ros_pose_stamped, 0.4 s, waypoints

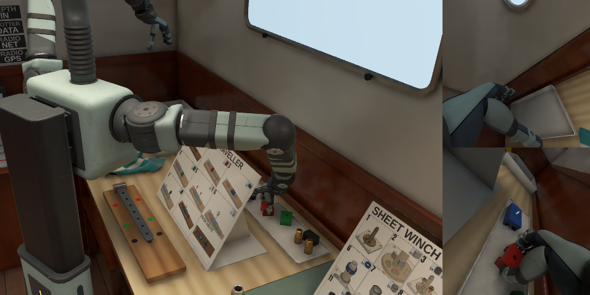R 462 -330 844, 0 0 -100, 71 70 0, 38, tips 13 15 104, 18 66 106, 3 66 105, -11 64 102. L 521 191 1280, 0 0 -100, -100 0 0, 81, tips 13 10 103, 18 -89 104, 3 -89 105, -11 -90 102. Base. Camera -593 -917 1660, 72 53 -45, 60 -80 3
right_pose: {position: {x: 0.4620, y: -0.3300, z: 0.8444}, orientation: {x: -0.385, y: -0.923, z: -0.001, w: 0.000}}
right_gripper: {position: 0.0385}
right_thumb: {thumb_x: 0.0133, thumb_y: 0.0150, thumb_z: 0.1043}
right_index: {index_x: 0.0179, index_y: 0.0660, index_z: 0.1055}
right_middle: {middle_x: 0.0033, middle_y: 0.0662, middle_z: 0.1052}
right_ring: {ring_x: -0.0108, ring_y: 0.0644, ring_z: 0.1022}
left_pose: {position: {x: 0.5212, y: 0.1910, z: 1.2799}, orientation: {x: 0.707, y: -0.707, z: -0.001, w: 0.000}}
left_gripper: {position: 0.0806}
left_thumb: {thumb_x: 0.0126, thumb_y: 0.0103, thumb_z: 0.1033}
left_index: {index_x: 0.0178, index_y: -0.0890, index_z: 0.1043}
left_middle: {middle_x: 0.0034, middle_y: -0.0895, middle_z: 0.1053}
left_ring: {ring_x: -0.0106, ring_y: -0.0901, ring_z: 0.1021}
base: {forward: 0.0000, left: 0.0000, turn_left: 0.000}

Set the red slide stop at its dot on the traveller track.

right_pose: {position: {x: 0.4679, y: -0.3313, z: 0.8873}, orientation: {x: -0.359, y: -0.933, z: -0.001, w: 0.001}}
right_gripper: {position: 0.0227}
right_thumb: {thumb_x: 0.0160, thumb_y: 0.0527, thumb_z: 0.0899}
right_index: {index_x: 0.0169, index_y: 0.0410, index_z: 0.0985}
right_middle: {middle_x: 0.0033, middle_y: 0.0502, middle_z: 0.1012}
right_ring: {ring_x: -0.0103, ring_y: 0.0573, ring_z: 0.1011}
left_pose: {position: {x: 0.5210, y: 0.1912, z: 1.2800}, orientation: {x: 0.707, y: -0.707, z: 0.000, w: 0.000}}
